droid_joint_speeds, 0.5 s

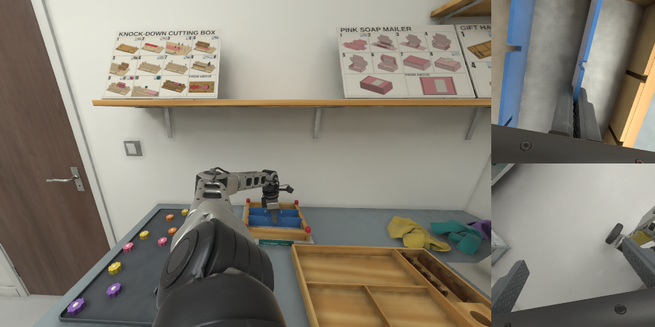R joints 145 53 -123 120 -51 115 -169, 272 -290 326, -32 -34 -88, -73 68 0, 110. L joints -44 80 35 63 -85 72 -49, 293 681 57, 16 -4 -99, -24 -97 0, 3. Torso joints 466. Base. Head 80 18. Camera 56 91 524, 17 94 -31, 98 -17 0

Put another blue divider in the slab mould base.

[0.00, 0.01, 0.00, 0.00, 0.00, 0.00, 0.00, 0.00, 0.00, -0.01, 0.02, 0.02, -0.02, 0.00, 0.01, 0.82, 0.000, 0.000, 0.000, 0.000, 0.00, 0.00]
